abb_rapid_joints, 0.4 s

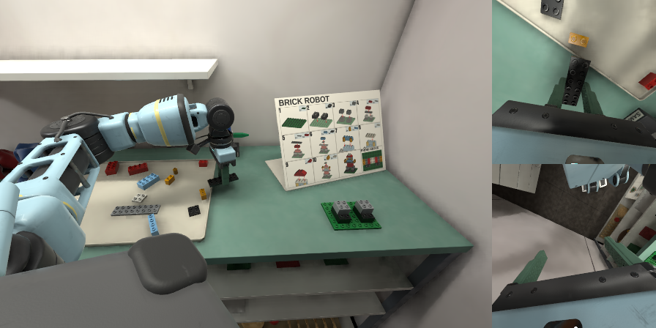R joints 33 119 48 123 -36 108 -126, 271 -310 326, 0 0 -100, 0 100 0, 110. L joints 120 79 -85 105 91 -95 8, 454 469 52, -1 0 -100, 30 95 0, 31. Torso joints 345. Base. Head 48 34. Camera 194 66 424, 55 62 -56, 75 -66 0
T_ROB_R: MoveAbsJ [33.1,119.3,47.9,122.5,-36.2,107.5,-125.7], vmax, fine, tool0;
T_ROB_R: g_MoveTo 110.0;
T_ROB_L: MoveAbsJ [120.2,79.0,-84.6,104.5,91.1,-95.0,7.9], vmax, fine, tool0;
T_ROB_L: g_MoveTo 30.9;
Set_torso [344.5];
Set_base [0.0,0.0,0.0];
Set_head [48.4,34.0];

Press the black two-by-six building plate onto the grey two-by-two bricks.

T_ROB_R: MoveAbsJ [33.3,119.3,48.0,122.4,-36.1,107.7,-125.7], vmax, fine, tool0;
T_ROB_L: MoveAbsJ [120.1,61.5,-84.0,99.1,90.2,-95.3,12.3], vmax, fine, tool0;
T_ROB_L: g_MoveTo 0.0;
Set_torso [343.4];
Set_base [0.0,-0.2,0.0];
